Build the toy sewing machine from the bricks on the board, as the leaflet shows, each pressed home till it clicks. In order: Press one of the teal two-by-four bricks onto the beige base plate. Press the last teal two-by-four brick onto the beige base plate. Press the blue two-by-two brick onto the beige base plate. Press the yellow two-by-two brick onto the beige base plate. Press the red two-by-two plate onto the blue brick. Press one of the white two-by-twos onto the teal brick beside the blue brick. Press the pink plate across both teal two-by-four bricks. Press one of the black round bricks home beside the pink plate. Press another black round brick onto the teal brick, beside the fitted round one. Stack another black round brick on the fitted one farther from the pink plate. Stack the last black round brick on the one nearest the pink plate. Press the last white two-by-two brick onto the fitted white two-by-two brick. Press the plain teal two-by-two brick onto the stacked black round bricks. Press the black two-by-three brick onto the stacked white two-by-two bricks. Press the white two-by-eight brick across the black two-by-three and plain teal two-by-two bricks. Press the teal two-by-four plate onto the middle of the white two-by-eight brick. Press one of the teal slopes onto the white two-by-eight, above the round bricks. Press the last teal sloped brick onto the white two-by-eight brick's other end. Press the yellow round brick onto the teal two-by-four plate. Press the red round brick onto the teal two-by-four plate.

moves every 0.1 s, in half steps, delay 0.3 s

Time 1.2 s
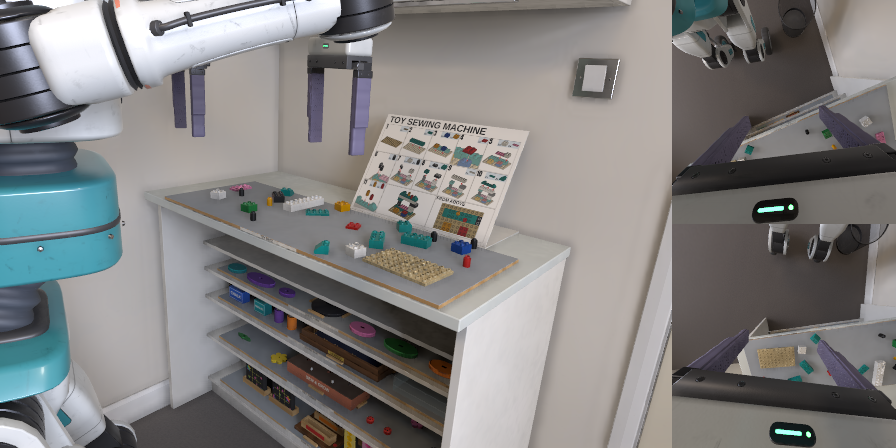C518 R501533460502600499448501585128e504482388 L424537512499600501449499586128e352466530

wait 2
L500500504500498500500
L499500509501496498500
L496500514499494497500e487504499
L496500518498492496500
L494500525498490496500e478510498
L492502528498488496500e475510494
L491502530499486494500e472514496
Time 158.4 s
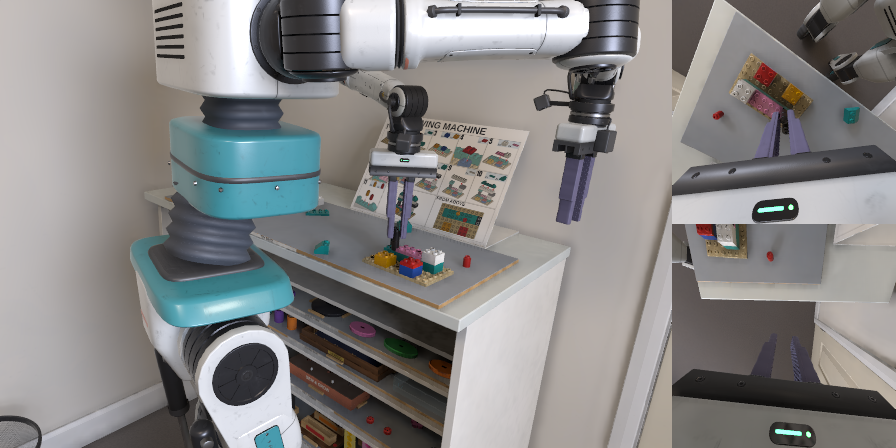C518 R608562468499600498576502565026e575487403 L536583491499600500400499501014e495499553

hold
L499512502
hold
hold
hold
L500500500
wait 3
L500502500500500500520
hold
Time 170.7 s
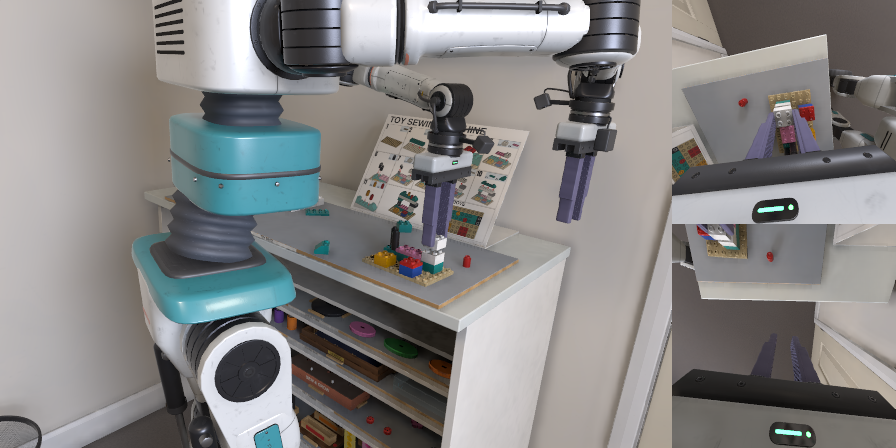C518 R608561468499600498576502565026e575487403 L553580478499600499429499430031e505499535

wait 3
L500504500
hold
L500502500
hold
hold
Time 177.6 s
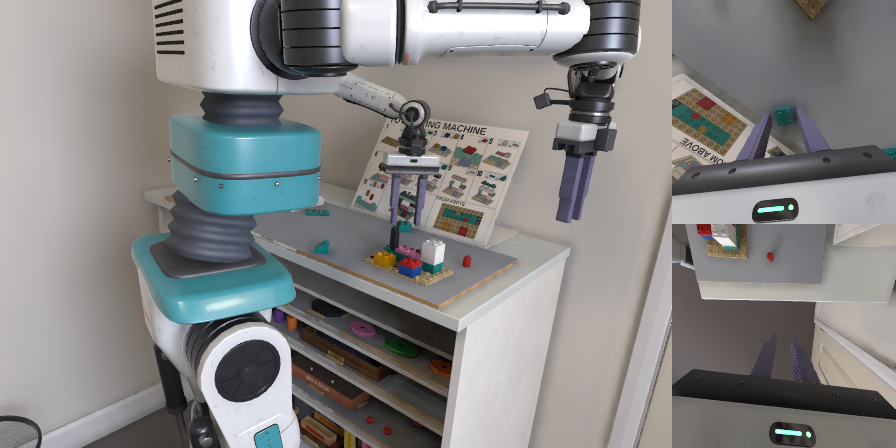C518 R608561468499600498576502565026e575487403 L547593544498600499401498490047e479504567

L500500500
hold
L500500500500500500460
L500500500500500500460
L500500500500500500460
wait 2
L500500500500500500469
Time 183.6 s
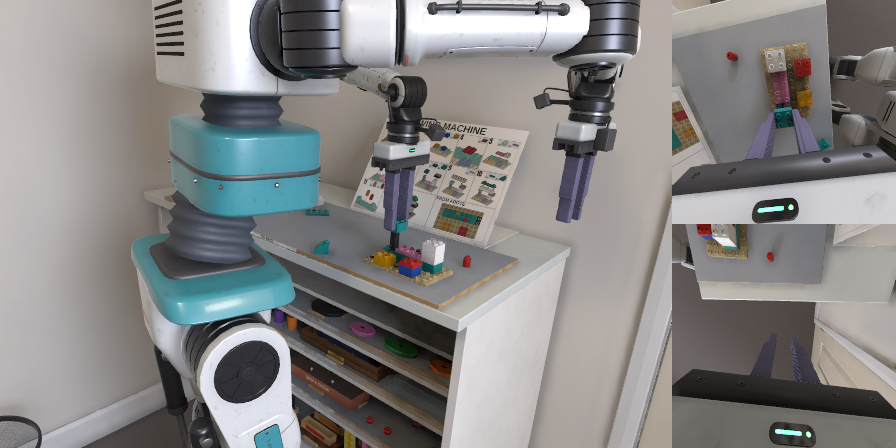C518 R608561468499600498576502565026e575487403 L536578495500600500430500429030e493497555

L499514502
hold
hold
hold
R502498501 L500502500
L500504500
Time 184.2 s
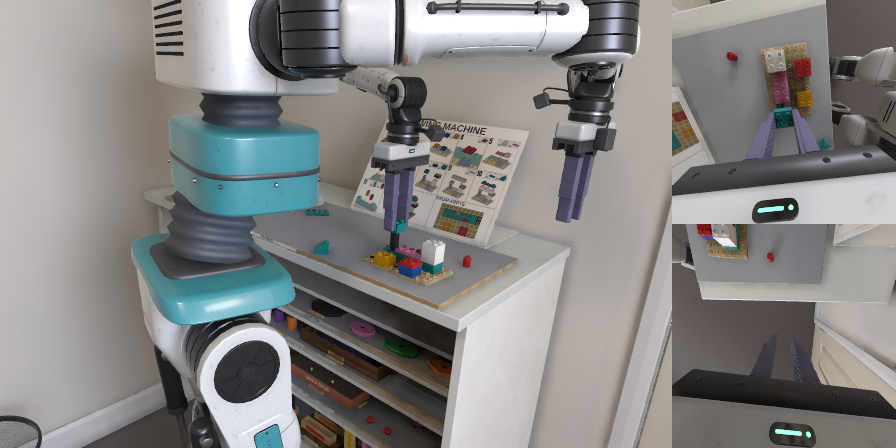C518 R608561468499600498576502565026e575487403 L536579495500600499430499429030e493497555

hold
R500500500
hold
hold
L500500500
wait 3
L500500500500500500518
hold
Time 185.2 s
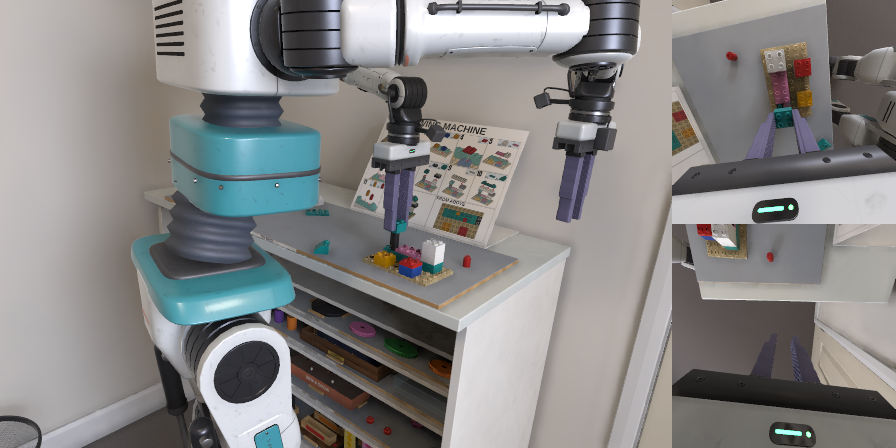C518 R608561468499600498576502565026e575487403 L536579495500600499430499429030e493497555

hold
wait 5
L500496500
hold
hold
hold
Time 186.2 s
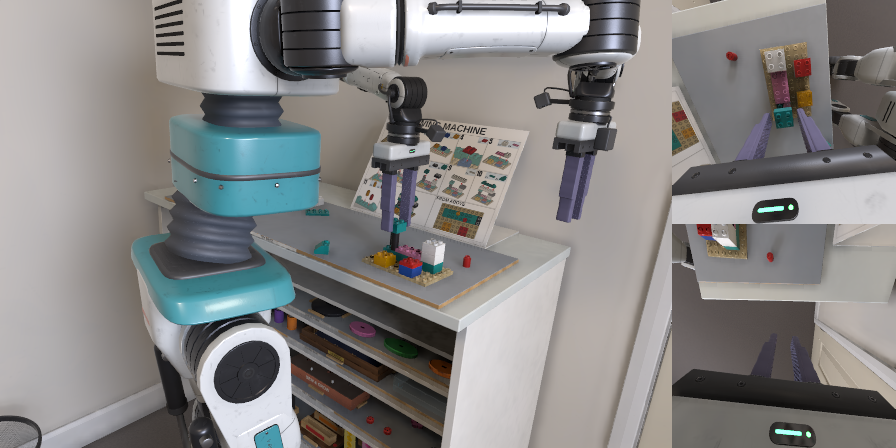C518 R608561468499600498576502565026e575487403 L536579495500600499430499429048e493497555

L500494500
L499486502
L493476507
L488468516500502500500
L475476536500504500500
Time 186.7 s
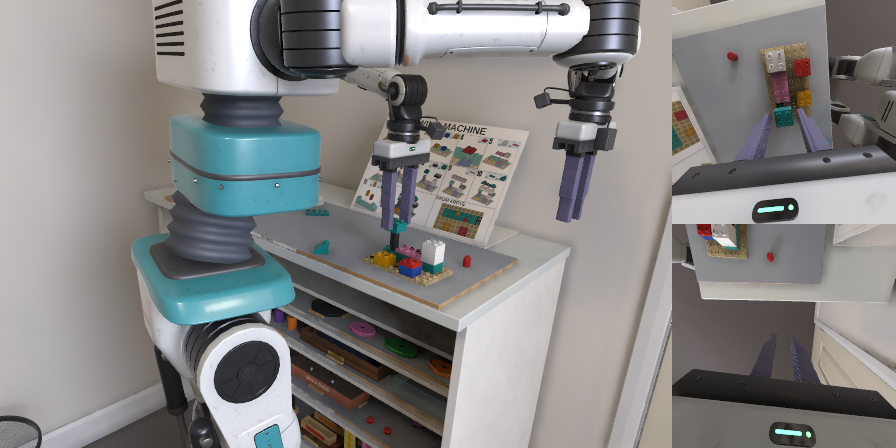C518 R608561468499600498576502565026e575487403 L536577495500600499430499429048e493497555

L462492557500506500500
L451504571499508502500
L446510579501510503500
L445510584502510501500
L445510584500510500500
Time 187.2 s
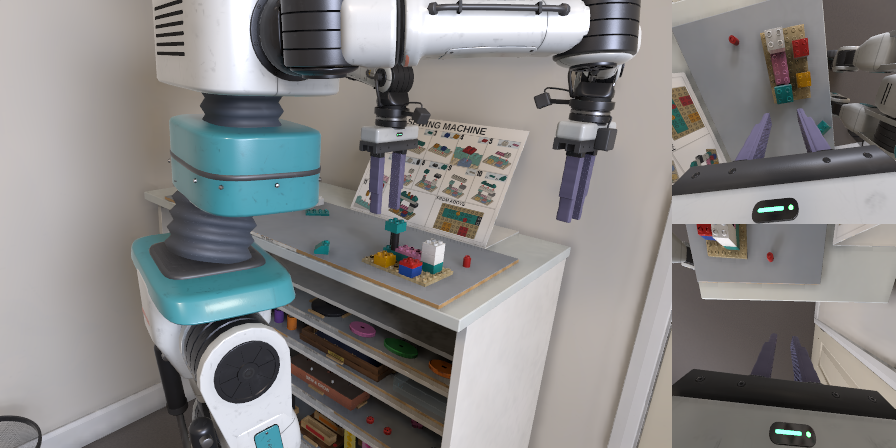C518 R608561468499600498576502565026e575487403 L529572504500600499427500431048e485493563

L443510583500512500500
L442508582501514503500e406492533
L442508582501514503500
L443508583502514501500
L443510583502514501500
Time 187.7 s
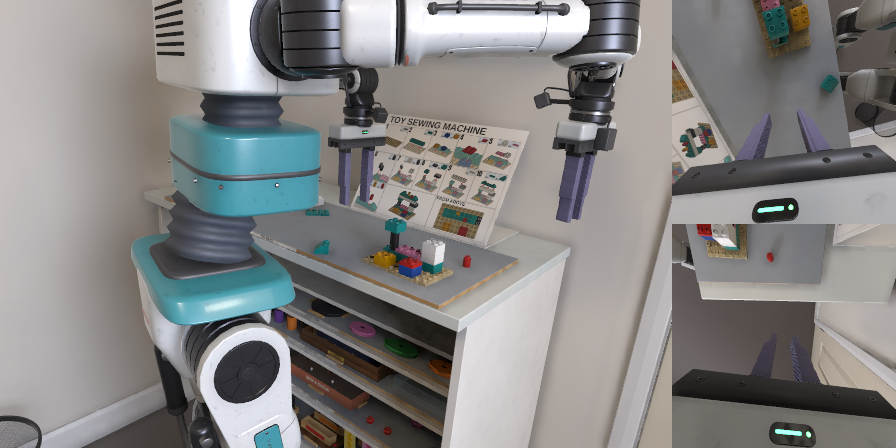C518 R608561468499600498576502565026e575487403 L513575527500600499420499440048e460493577

L443510583502514501500
L443510583502514501500
L443510583501514503500
L444510585499514502500
L446510586500514500500
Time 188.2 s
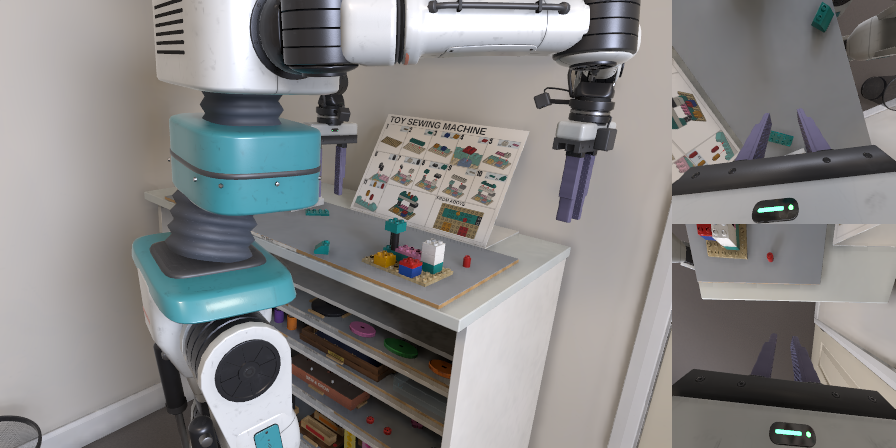C518 R608561468499600498576502565026e575487403 L497577550500600500413499451048e432493581

L444508585502514501500
L442508584502514501500
L445510584502512501500
L445512584502512501500
L445510584502512501500
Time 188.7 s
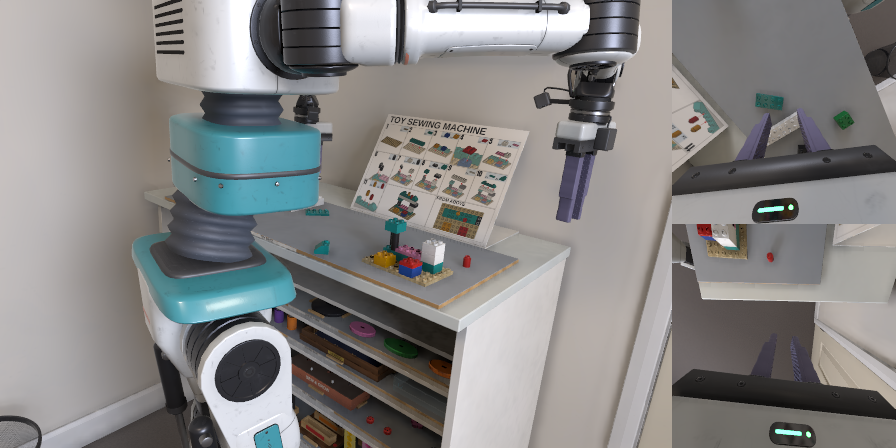C518 R608561468499600498576502565026e575486403 L481580574499600499407499464048e410493577

L447510580500510500500
L454522570500508500500
L462536554502508501500
L479544529
L494544510
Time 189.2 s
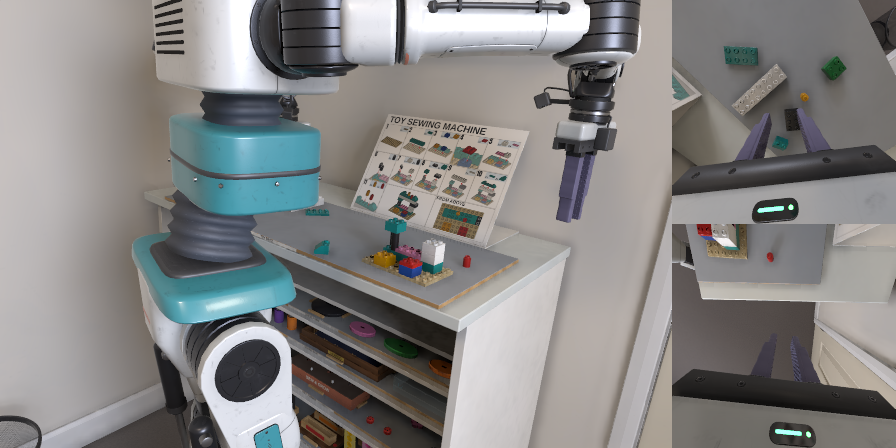C518 R608561468499600498576502565026e575486403 L466583597499600499404499473048e399492573

L499534502
L500522500
L500510500
hold
hold
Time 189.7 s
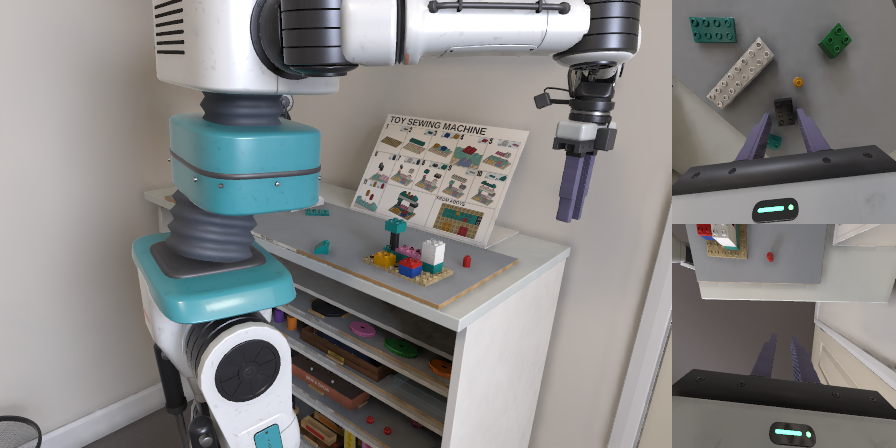C518 R608561468499600498576502565026e575486403 L462594602498600500403498476048e401494574

R500494500 L500496500500502500460
L500496500500502500460
L500498500500500500460
hold
L500500500500500500469
hold
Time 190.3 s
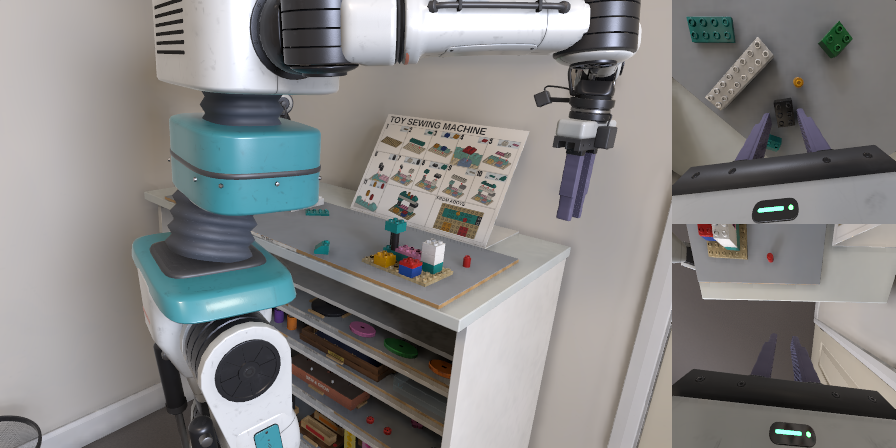C518 R608560468499600498576502565026e575486403 L462594602498600500403498477048e401493574

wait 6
L500504500
hold
hold
L500498500
L498488499
L498468499
L503454495500498500500
L516450479500496500500
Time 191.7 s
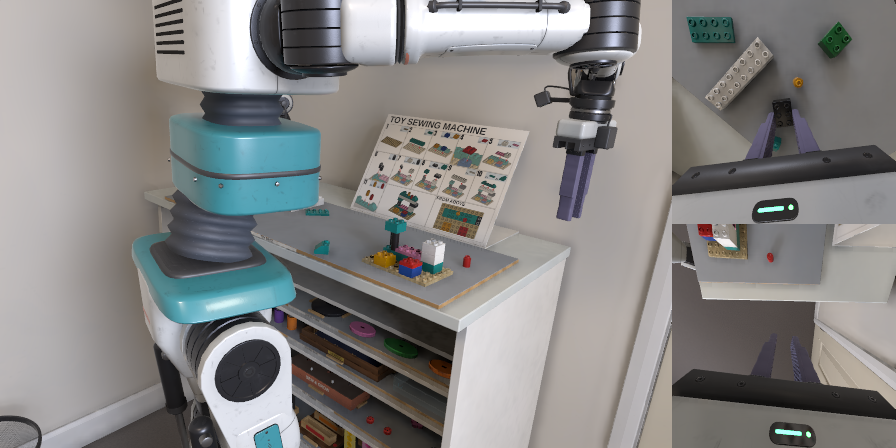C518 R608560468499600498576502565026e575486403 L462593602498600500403498477030e401493574

L530454460500496500500
L543466439499494502500
L555478424497492501500
L559486417498492499500
L556488415500490500500
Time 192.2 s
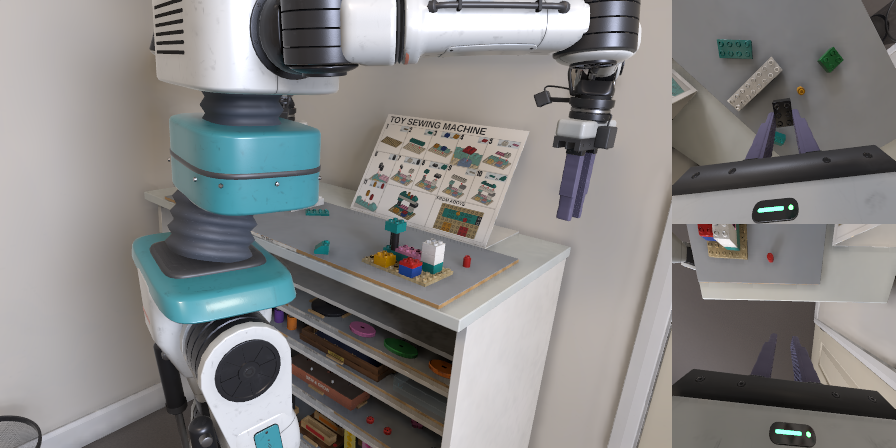C518 R608560468499600498576502565026e575486403 L468581594498600500404499473030e399492573

L558486416498490499500
L559484417498490499500
L559482417498488499500e565500520
L558484418498488499500
L557484417500488500500
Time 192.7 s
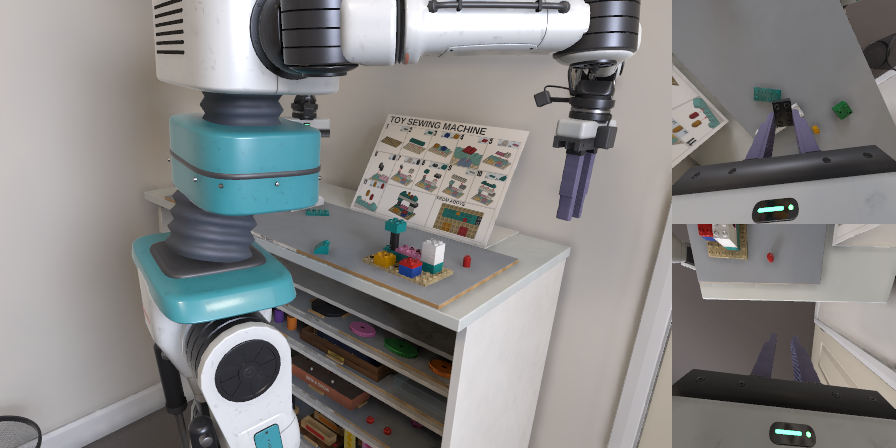C518 R608560468499600498576502565026e575486403 L483577573499600500406499465030e408493576

L558486416500488500500
L559486417498488499500
L560486415498488499500e597496500
L561486418498488499500
L561486418498488499500
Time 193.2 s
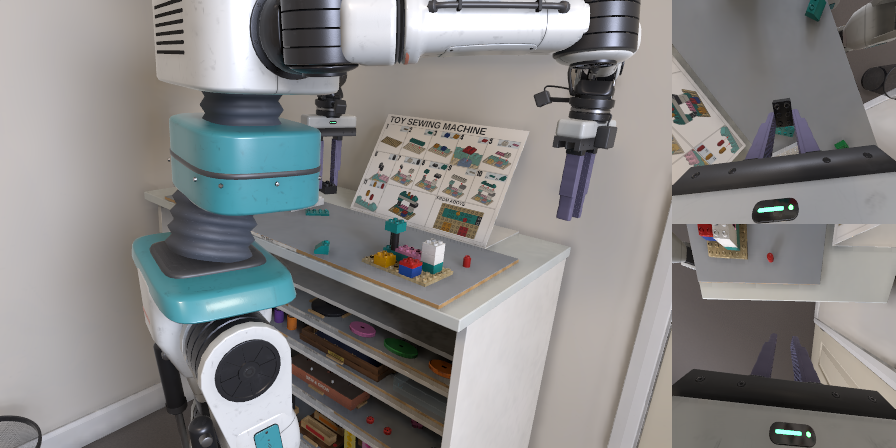C518 R608560468499600498576502565026e575486403 L499572550499600500411499455030e429494581

L559486417498486499500
L559486417498488499500
L562492416500488500500
L564496417501488498500e596498452
L564496417499490497500
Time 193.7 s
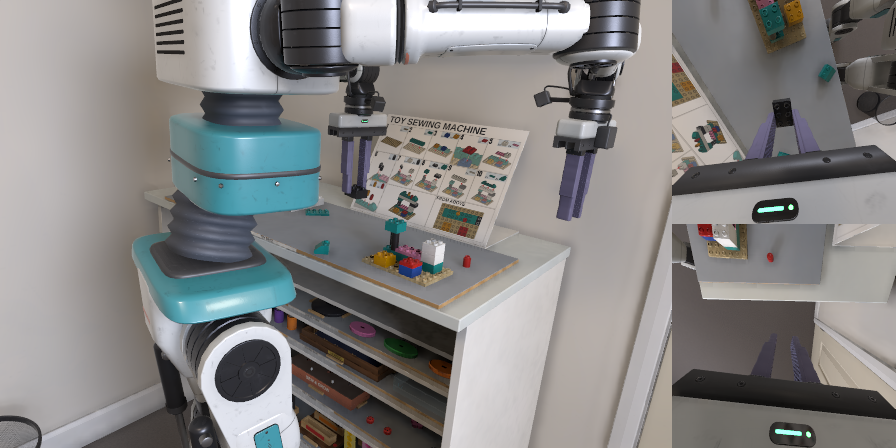C518 R608560468499600498576502565026e575486403 L516568527499600499417499444030e457494578

L563496419498490499500
L559498417498490499500
L558500416499490497500
L560500420499490497500
L561500422499492497500
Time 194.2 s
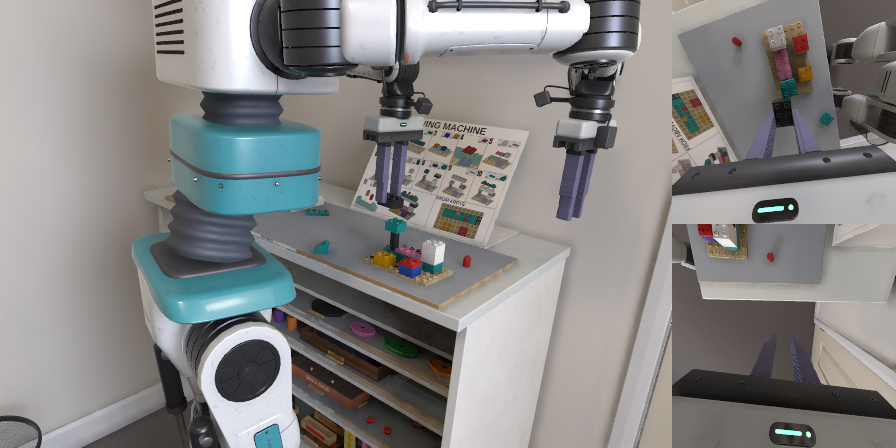C518 R608560468499600498576502565026e575486403 L535567501498600499424498435030e488495560

L556504429499494497500
L550510439499494497500
L534522460
L520532479499498497500
L509530494
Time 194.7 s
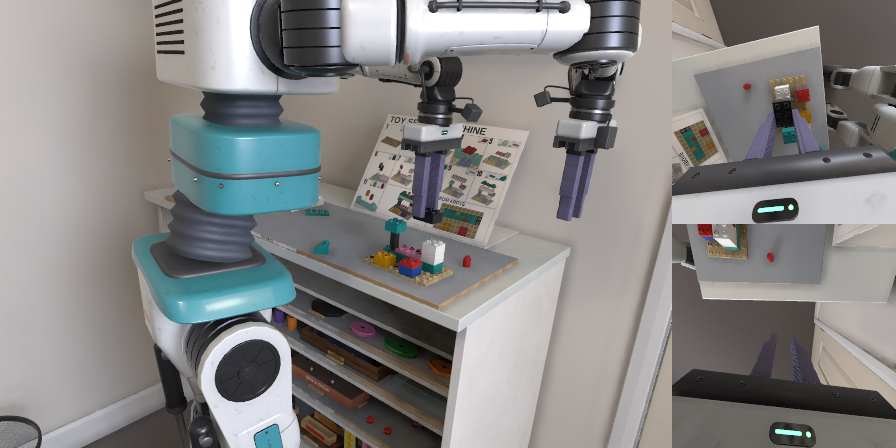C518 R608560468499600498576502565026e575486403 L549568482499600499429499430030e502496543

L501522498
L500510500500500500500
hold
hold
L499504502
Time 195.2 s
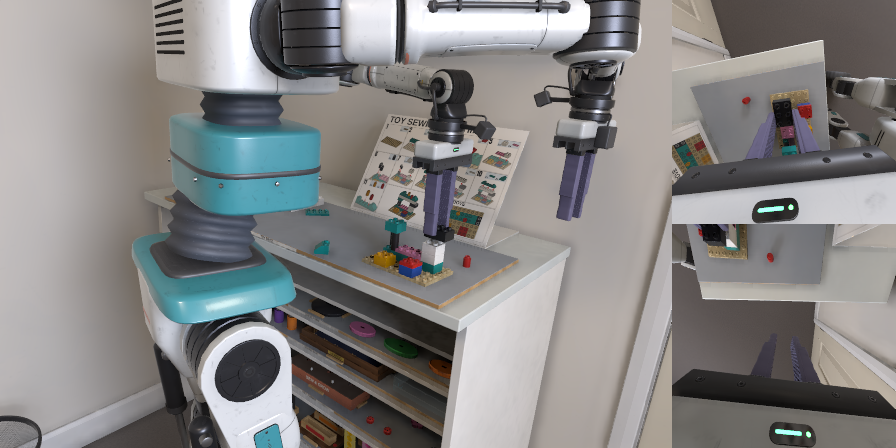C518 R608560468499600498576502565026e575486403 L553575478500600499430499428030e505500536

L501506503500502500500
L501508503
L500508500
L500504500
hold
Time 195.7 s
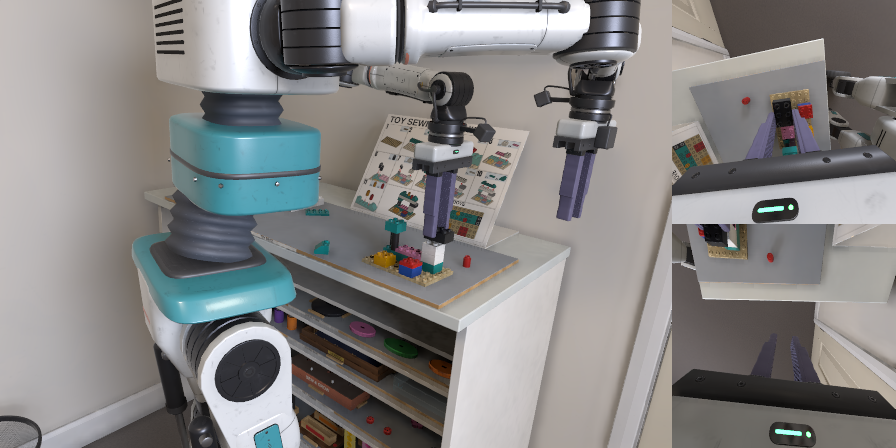C518 R608560468499600498576502565026e575486403 L553575478500600499429499429030e505500536

hold
L500500500
L500502500
hold
L500502500
L500504500
hold
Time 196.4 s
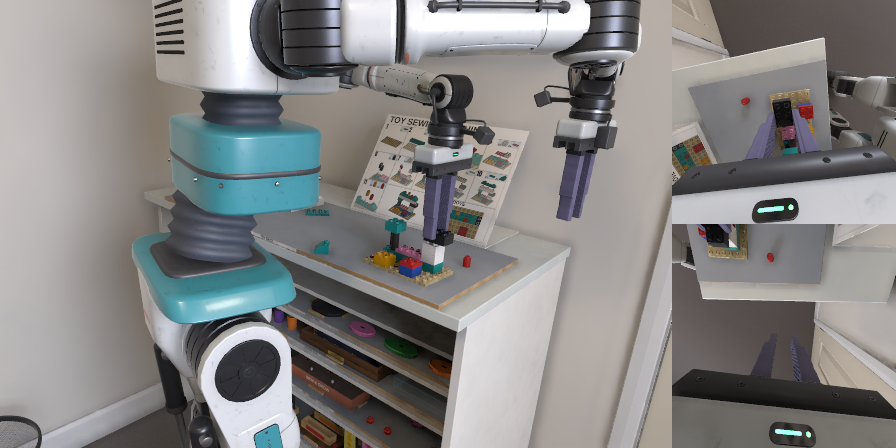C518 R608560468499600498576502565026e575486403 L553577478500600499430499429030e505501536

L499504497
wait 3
L500500500
hold
hold
L500504500
L500510500
L500514500
L500516500
L500516500
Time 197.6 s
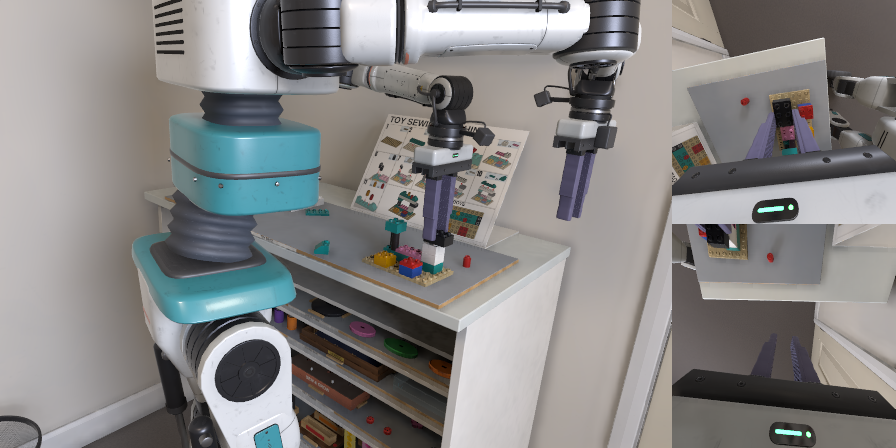C518 R608560468499600498576502565026e575486403 L553577478500600499430499429030e505501536

L500514500
L500516500
hold
L500518500
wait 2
L502502501
hold
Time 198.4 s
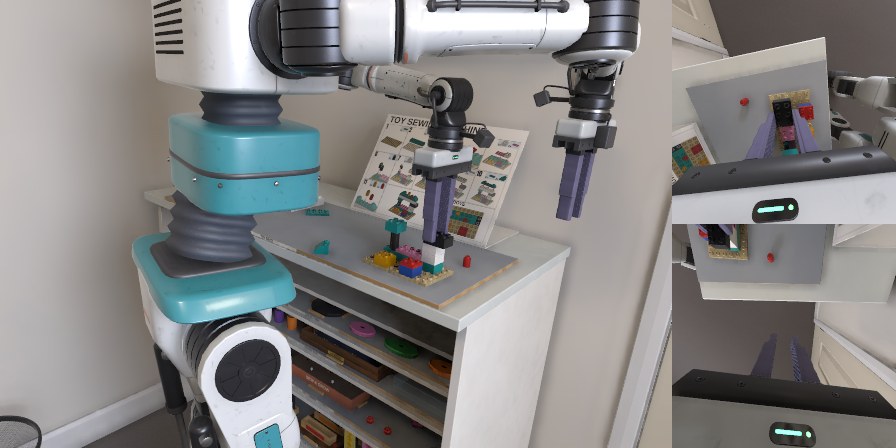C518 R608560468499600498576502565026e575486403 L553578478499600499430499429030e505502536

L500502500
hold
hold
hold
L500502500500500500518
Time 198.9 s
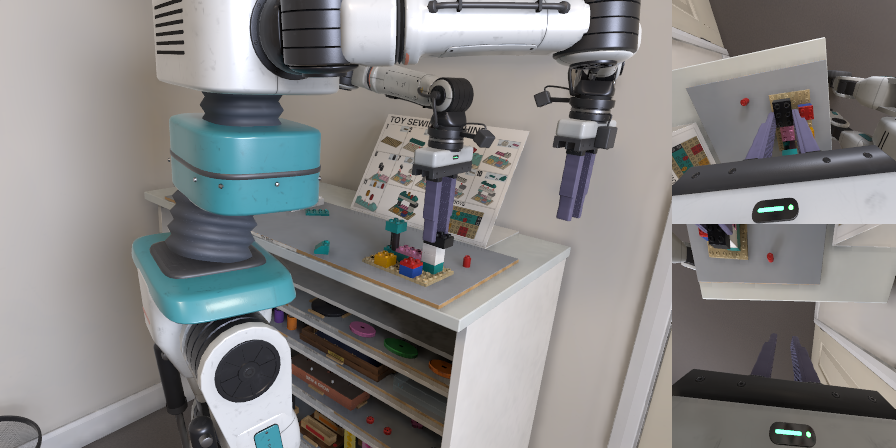C518 R608560468499600498576502565026e575486403 L553578478500600499430499429030e505502536

hold
hold
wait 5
L500492500500500500503
L500480500
L500466500
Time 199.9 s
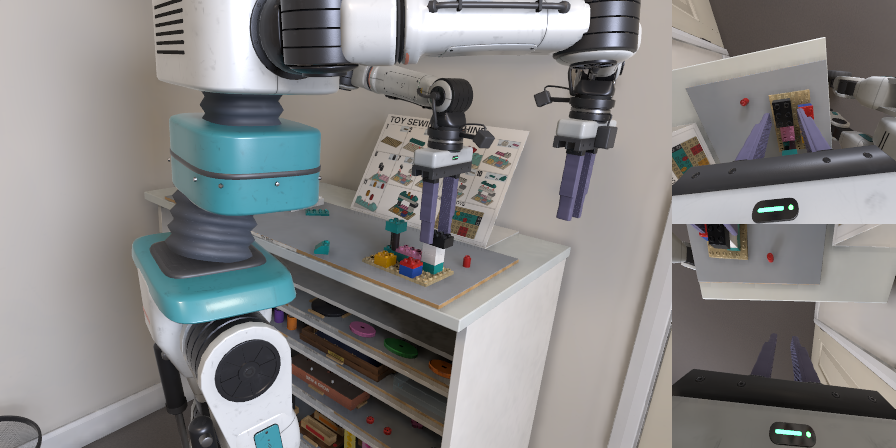C518 R608560468499600498576502565026e575486403 L553578478500600499430499429048e505502536

L495458504500496500494
L482460524500490500500
L469468546500484500500
L456484567499478502504
L446496579501474503500
